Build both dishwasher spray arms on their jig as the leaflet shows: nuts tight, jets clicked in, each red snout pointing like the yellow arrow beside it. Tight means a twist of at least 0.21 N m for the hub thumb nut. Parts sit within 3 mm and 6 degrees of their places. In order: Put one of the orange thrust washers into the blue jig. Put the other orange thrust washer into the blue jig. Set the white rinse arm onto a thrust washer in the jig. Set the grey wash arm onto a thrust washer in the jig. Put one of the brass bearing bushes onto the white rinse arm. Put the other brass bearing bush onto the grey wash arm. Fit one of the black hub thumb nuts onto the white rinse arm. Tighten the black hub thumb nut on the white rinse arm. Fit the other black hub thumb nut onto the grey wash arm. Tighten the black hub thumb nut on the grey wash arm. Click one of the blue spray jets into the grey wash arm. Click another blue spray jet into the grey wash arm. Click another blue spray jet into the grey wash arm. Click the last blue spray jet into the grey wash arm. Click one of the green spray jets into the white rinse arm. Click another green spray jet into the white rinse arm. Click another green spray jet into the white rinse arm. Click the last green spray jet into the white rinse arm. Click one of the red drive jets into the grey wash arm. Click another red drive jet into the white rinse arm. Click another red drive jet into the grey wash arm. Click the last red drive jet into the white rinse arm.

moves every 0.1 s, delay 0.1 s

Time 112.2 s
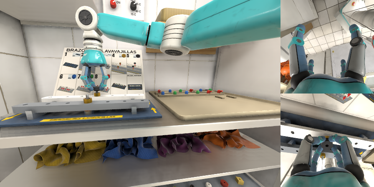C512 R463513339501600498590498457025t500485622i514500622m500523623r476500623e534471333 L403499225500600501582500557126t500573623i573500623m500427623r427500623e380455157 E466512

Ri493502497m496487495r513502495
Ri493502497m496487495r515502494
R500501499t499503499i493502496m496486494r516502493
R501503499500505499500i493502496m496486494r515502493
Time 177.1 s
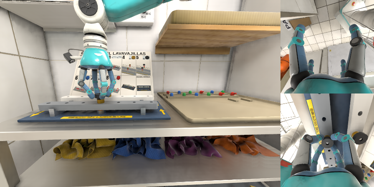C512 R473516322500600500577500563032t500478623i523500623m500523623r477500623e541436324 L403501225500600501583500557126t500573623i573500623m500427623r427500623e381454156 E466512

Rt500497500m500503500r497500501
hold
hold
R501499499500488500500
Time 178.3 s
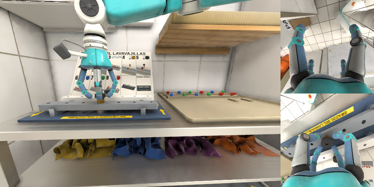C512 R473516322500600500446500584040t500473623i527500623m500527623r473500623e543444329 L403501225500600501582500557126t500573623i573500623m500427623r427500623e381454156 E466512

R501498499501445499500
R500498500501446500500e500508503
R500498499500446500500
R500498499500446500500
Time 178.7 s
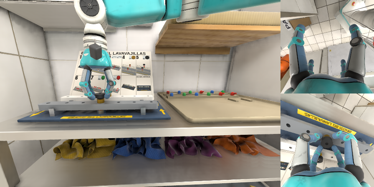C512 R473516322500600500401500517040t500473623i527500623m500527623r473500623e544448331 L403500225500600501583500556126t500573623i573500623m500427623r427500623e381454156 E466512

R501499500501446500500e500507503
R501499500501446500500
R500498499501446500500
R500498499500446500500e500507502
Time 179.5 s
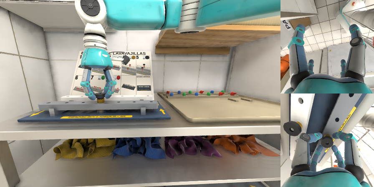C512 R473516322500600500489500401040t500473623i527500623m500527623r473500623e545455334 L403500225500600501583500557126t500573623i573500623m500427623r427500623e381454156 E466512

R500498499501445500500
R501499499500445499500e499505501
R501499499500446499500
R500498499501446500500
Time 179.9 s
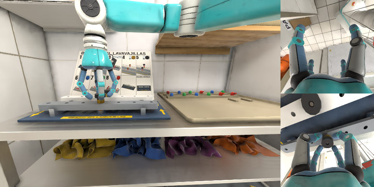C512 R473516322501600500566499425040t500473623i527500623m500527623r473500623e544458335 L403501225500600501583500557126t500573623i573500623m500427623r427500623e381454156 E466512

R500498500501446501500
R501498500500458500500t500505500i496500500m500495500r506500500e501503501
R501498499500480500500
Rt500505500i495500500m500495500r506500500
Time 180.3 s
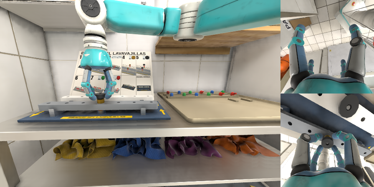C512 R473516322500600500596500474034t500477623i524500623m500524623r477500624e544460335 L403501225500600501582500557126t500573623i573500623m500427623r427500623e381454156 E466512

Rt500505500i495500500m500495500r506500500
Rt500505500i495500500m500494500r506500500
Rt500501500i499500500m500498499r502500499
Rt500505497i493500497m500492496r509500496
Rt500509495i487500494m500486493r515500493
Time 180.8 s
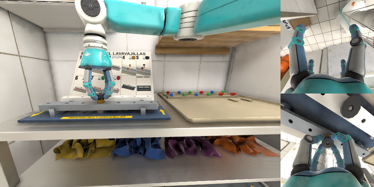C512 R473516322500600500597500474029t500480624i522500624m500522624r480500624e544460335 L403501225500600501583500556126t500573623i573500623m500427623r427500623e381454156 E466512

Rt500512494i483500492m500482492r518500491
Rt500511495m500483492
hold
Ri485500493
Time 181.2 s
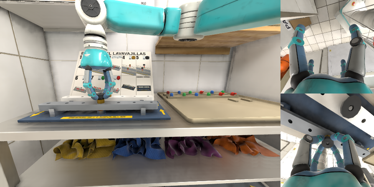C512 R473516322500600500597500474026t500481623i520500623m500520623r481500623e544460335 L403501225500600501583500556126t500573623i573500623m500427623r427500623e381454156 E466512

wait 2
R500498500500523500500
R500498500500545500500
R500498500500554500500e500492498
R500498500500555500500
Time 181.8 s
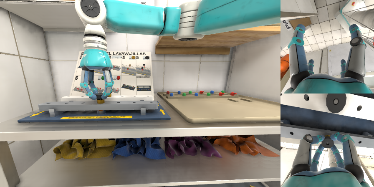C512 R473516322500600500570500428026t500481623i520500623m500520623r481500623e544459335 L403501225500600501583500556126t500573623i573500623m500427623r427500623e381454156 E466512

R501498499499554500500
R501498499499554500500
R500498499500554500500t500507497i490500496m500489496r512500495e499490497
R500498499500554500500
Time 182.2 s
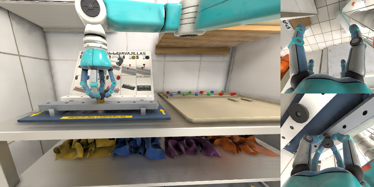C512 R473516322500600500495500400026t500481623i521500623m500520623r481500623e544456334 L403500225500600501583500557126t500573623i573500623m500427623r427500623e381454156 E466512

R500497499500554500500m500489495
R500498499499554500500i488500495m500488495r513500494
R500498498499555501500i489500495m500489495r512500494e500491497
R500497498500555501500t500509496i487500494m500487494r513500493
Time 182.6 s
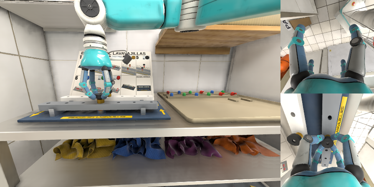C512 R473516322500600500423500436026t500481623i521500623m500520623r481500623e544452333 L403500225500600500583500556126t500573623i573500623m500427623r427500623e381454156 E466512

R500497498500554500500t500510495i486500493m500486493r515500492
R500497498499554500500t500511495i485500493m500484493r517500492e499492497
R499497498499555501500
R499497498500555501500e499490496
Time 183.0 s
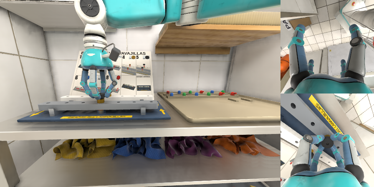C512 R473516322500600500401500512026t500481623i520500622m500520623r481500623e544449332 L403500225500600501582500557126t500573623i573500623m500427623r427500623e381454156 E466512

R499497498500554501500m500485493
R499497498499554500500e498489495
R499497499499554501500
R499497499500555501500
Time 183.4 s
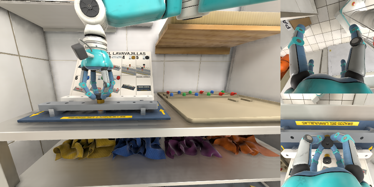C512 R473517322500600500441500581026t500481623i520500622m500520623r481500623e543445330 L403501225500600501582500557126t500573623i573500623m500427623r427500623e381454156 E466512

R499497499500554501500e498489494
R498497499499554500500
R498497499499554501500
R499497499500554501500e497487492
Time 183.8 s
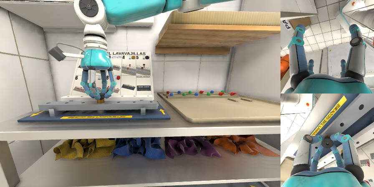C512 R473516322500600500519500598026t500481623i520500622m500520623r481500623e542441328 L403500225500600501583500556126t500573623i573500623m500427623r427500623e381454156 E466512

R499497499500554501500
R499497499500550500500
R499497500500532500500
hold
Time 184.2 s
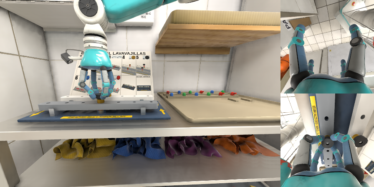C512 R473516322501600500576500565026t500481623i520500622m500520623r481500623e541437325 L403500225500600501583500557126t500573623i573500623m500427623r427500623e381454156 E466512

hold
R499497500500500501500
hold
Rt500508497i489500495m500488495r513500494
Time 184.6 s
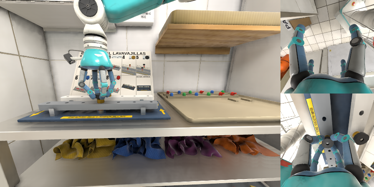C512 R473516322500600499577500563026t500481623i520500622m500521623r481500623e541437325 L403500225500600501583500557126t500573623i573500623m500427623r427500623e381454156 E466512

Rt500503499i496500498m500496498r505500498
Rt500499500i501500500m500501500r499500500
Rt500498500i502500500m500502500r498500500
Rt500497500i503500500m500503500r497500500
Rt500496500i504500500m500503500r497500500
Rt500495500m500504500r495500499
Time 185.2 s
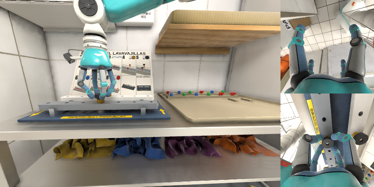C512 R473516322500600500577500564033t500478623i523500623m500524623r477500624e541437325 L403500225500600501582500557126t500573623i573500623m500427623r427500623e381454156 E466512

R501498499i503500500m500503500
hold
Rt500499500r499500500
R501498500500496500500
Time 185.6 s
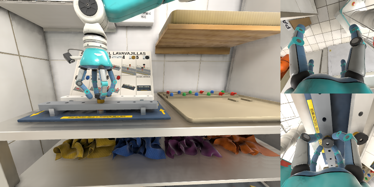C512 R473516322500600500577500564040t500474623i526500623m500527623r473500623e541436325 L403500225500600501583500557126t500573623i573500623m500427623r427500623e381454156 E466512

R501499500501477500500
R500499499501457500500e501507505
R500499499500448500500
R501499499500446500500
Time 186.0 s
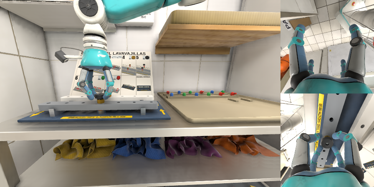C512 R473516322500600500533500594040t500474623i526500623m500527623r473500623e542440327 L403501225500600501582500557126t500573623i573500623m500427623r427500623e381454156 E466512

R501499500501446500500e502509505
R500498500501446500500
R500498499501446500500
R501498499501446500500
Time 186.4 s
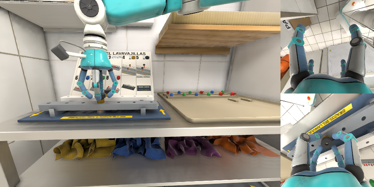C512 R473516322500600500463500593040t500474623i526500623m500527623r473500623e543443329 L403501225500600501583500556126t500573623i573500623m500427623r427500623e381454156 E466512

R501498499500446499500e501509504
R500498499500446499500
R500498499501446500500e501507503
R501499500501446500500
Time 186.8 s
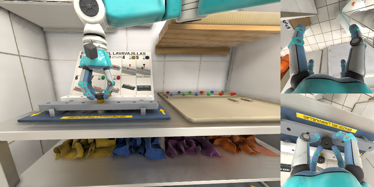C512 R473516322500600500404500527040t500474623i526500623m500527623r473500623e544448331 L403500225500600501583500557126t500573623i573500623m500427623r427500623e381454156 E466512

R501498500500446500500
R500498499500446500500e501508503
R500498500501446500500
R500498499501445500500
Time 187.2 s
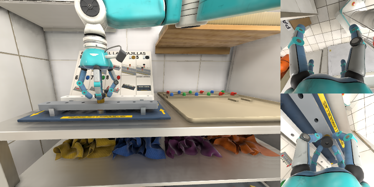C512 R473516322500600500415500448040t500474623i526500623m500527623r473500623e544452333 L403500225500600501583500557126t500573623i573500623m500427623r427500623e381454156 E466512

R501498499500446500500e500506502
R501499499500445500500
R500498500501445500500
R500498499501446500500e501506502
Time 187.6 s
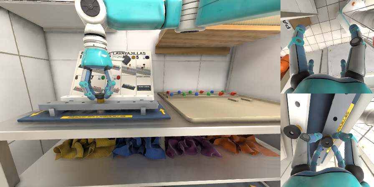C512 R473516322500600500480500402040t500474623i526500623m500527623r473500623e544456334 L403500225500600501582500557126t500573623i573500623m500427623r427500623e381454156 E466512

R500498499501446500500
R501498499501446500500
R501499499500445500500e501507502
R500499500500446500500
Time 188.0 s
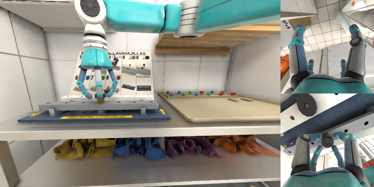C512 R473516322500600500559500419040t500474623i526500623m500527623r473500623e544459335 L403500225500600501583500557126t500573623i573500623m500427623r427500623e381454156 E466512

R500498500501447500500e500504501
R501498499501450500500t500504500i497500501m500495500r504500500
R501498499500468500500t500505500i496500501
Rt500505500i496500500m500495500r504500500
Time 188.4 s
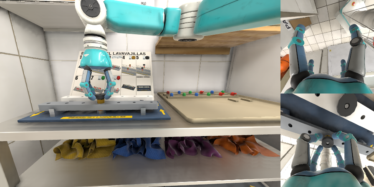C512 R473516322500600500596500473034t500477623i525500623m500524623r476500623e544461335 L403501225500600501583500557126t500573623i573500623m500427623r427500623e381454156 E466512

Rt500505500i494500500m500494500r505500500
Rt500505500i494500500m500494500
Rt500499500i499500500m500499499r505500500
Rt500504498i494500497m500494497r504500498
Rt500510495i486500493m500485493r512500494
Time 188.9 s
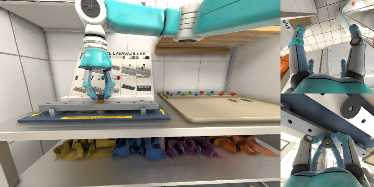C512 R473516322500600500597500474029t500479623i522500624m500522624r479500623e544461335 L403501225500600501583500556126t500573623i573500623m500427623r427500623e381454156 E466512

Rt500516493i478500489m500478489r519500490
Rt500512495i483500492m500482492r515500493
Rm500482492
R501497499500503500500
R501498499500522500500
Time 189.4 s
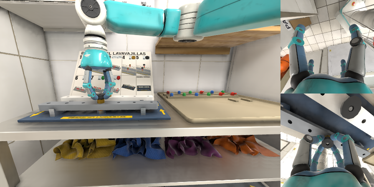C512 R473517322500600500596500472027t500481623i520500623m500521623r480500622e544461335 L403501225500600501583500556126t500573623i573500623m500427623r427500623e381454156 E466512

R500498499500543500500e500492498
R500497499500552500500
R500497499500554500500
R500497499500555500500t500513494i481500491m500480490r516500492
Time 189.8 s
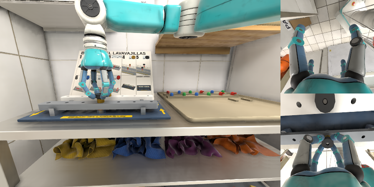C512 R473516322500600500562500422027t500481623i520500623m500521623r480500622e544458335 L403500225500600501583500557126t500573623i573500623m500427623r427500623e381454156 E466512

R500497499500555501500t500514493i479500490m500478489r518500491e500492498
R500497498500554501500r519500491
R500497498499554500500t500516492i477500488m500476488r520500490
R500497499499554500500e500493498
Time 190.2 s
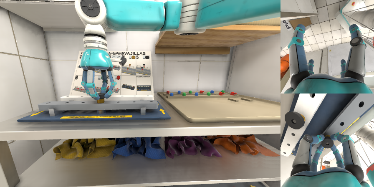C512 R473516322500600500475500403026t500481623i520500623m500520623r481500622e544456334 L403500225500600501582500557126t500573623i573500623m500427623r427500623e381454156 E466512

R500497499500554500500r520500489
R500497498500555501500e500490497
R499497499499555501500
R499497499499554501500
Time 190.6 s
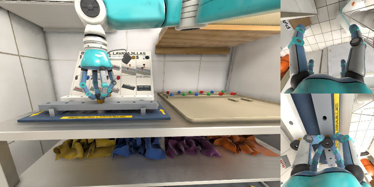C512 R473517322500600500417500444025t500481623i520500623m500520623r481500622e544453333 L403500225500600501583500557126t500573623i573500623m500427623r427500623e381454156 E466512

R499497499500554500500e498490496
R499497499500554500500
R499497499499554501500
R499497499499555501500e499491496
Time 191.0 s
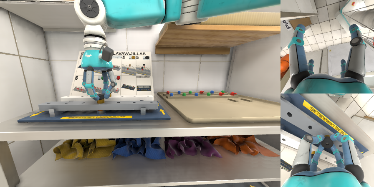C512 R473517322501600500402501521025t500481623i520500623m500520623r481500622e544449332 L403501225500600501583500557126t500573623i573500623m500427623r427500623e381454156 E466512

R499497499500555500500
R499497499500555500500
R499497499500554501500e499489495
R499497499500555501500
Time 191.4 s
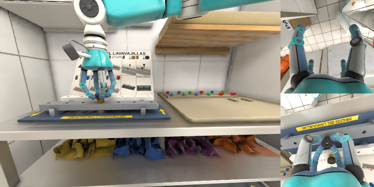C512 R473517322500600500458500591025t500481623i519500623m500519623r481500622e543444329 L403500225500600501583500556126t500573623i573500623m500427623r427500623e381454156 E466512

R499497499500555501500
R500497499499554501500e498488493
R500497499499554500500i480500490m500478488r521500489
R500497499500555500500
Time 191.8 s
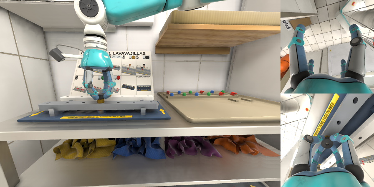C512 R473516322500600500527500596024t500482623i518500622m500519623r481500622e542441327 L403500225500600500583500556126t500573623i573500623m500427623r427500623e381454156 E466512

R500497499500553500500
R500497499500533501500e498491494
R500497499500513500500
hold
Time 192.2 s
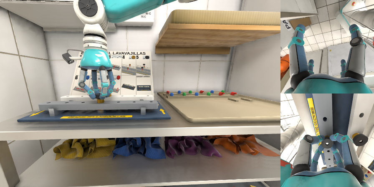C512 R473516322500600500575500566025t500482623i518500623m500520623r480500622e541436325 L403500225500600501583500557126t500573623i573500623m500427623r427500623e381454156 E466512

hold
Rt500508496i489500495m500488495r511500495
Rt500500501i499500500m500499500r501500500
Rt500498500i501500500m500501500r499500500
Rt500497500i503500500m500502500r498500500
